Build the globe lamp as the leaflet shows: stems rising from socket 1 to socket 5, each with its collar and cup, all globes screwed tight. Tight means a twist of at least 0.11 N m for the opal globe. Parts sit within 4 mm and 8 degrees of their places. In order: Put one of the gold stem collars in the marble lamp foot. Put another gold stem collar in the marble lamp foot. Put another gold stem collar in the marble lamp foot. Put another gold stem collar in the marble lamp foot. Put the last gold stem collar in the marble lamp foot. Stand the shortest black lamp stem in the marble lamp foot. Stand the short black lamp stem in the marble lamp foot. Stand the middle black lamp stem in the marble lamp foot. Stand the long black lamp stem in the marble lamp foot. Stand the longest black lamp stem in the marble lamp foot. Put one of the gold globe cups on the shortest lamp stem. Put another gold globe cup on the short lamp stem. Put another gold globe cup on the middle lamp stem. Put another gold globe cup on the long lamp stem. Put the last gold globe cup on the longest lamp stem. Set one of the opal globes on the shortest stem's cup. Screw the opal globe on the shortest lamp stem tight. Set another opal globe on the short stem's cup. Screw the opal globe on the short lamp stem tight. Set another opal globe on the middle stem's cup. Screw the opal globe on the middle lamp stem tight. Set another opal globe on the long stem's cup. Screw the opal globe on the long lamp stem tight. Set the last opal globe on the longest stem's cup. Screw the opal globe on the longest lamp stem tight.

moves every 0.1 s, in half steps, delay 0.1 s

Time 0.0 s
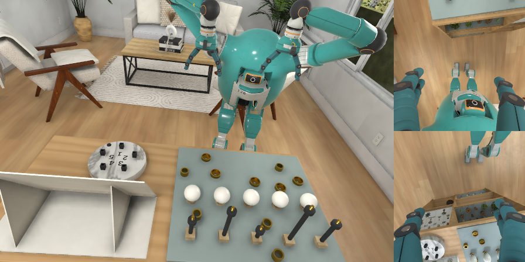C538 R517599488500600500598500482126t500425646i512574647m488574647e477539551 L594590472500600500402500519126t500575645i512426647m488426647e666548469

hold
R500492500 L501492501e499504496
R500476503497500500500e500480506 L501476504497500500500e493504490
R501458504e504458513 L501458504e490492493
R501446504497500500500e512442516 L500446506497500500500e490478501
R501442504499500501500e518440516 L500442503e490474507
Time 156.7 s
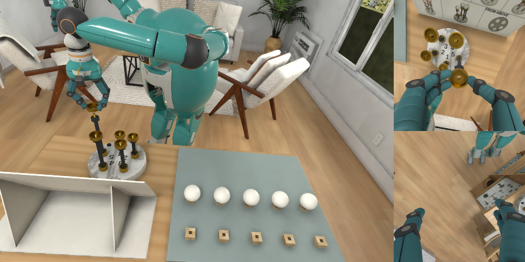C538 R369578501500600499580499440126t500425646i512574647m488574647e375521576 L428600401500600500401500483027t500522645i512478646m488478646e501554410

L500504500499502499500
L501508499
L499508499
L499508499
L500510500500500497500
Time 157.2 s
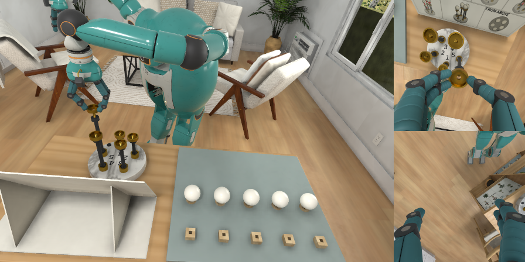C538 R369578501500600499580499440126t500425646i512574647m488574647e375521576 L428601401501600500401501484027t500522645i512478646m488478646e501555410

L500510500
L500510500
L500510500
L500510500
L500512500e501498499
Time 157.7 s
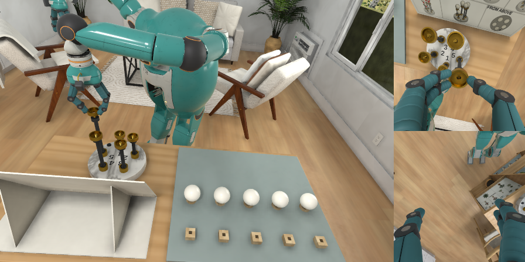C538 R369578501500600499580499440126t500425646i512574647m488574647e375521576 L428604401502600500401502484027t500522645i512478646m488478646e500556410

L500512500
L500510500
L500510500
L500510500
hold
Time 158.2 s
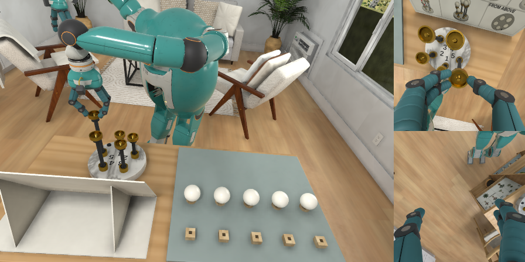C538 R369578501500600499580499440126t500425646i512574647m488574647e375521576 L428607401502600500401502484027t500522645i512478646m488478646e501557409

L500502500
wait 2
Lt500490497i500508498m500508498
L500500500t500501500i500501500m500501500
L500498500t500502500i500499500m500499500
L500494500500498500500t500502500i500497500m500497500
L503478500500496500500t500502500i500496500m500496500
L510466496500490500500t500507500i500491500m500491500
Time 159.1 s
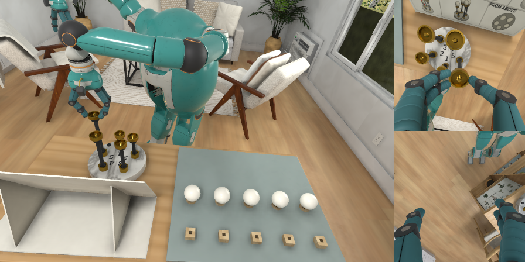C538 R369578501500600499580499440126t500425646i512574647m488574647e375521576 L428607401502600500401502484032t500525645i512476646m488477646e501557409

L529474487499480501500t500517500i500483500m500483500
L550492475499468501500
L575510463500454500500
L592524455501444501500t500505500m500495500
L599532453501440501500
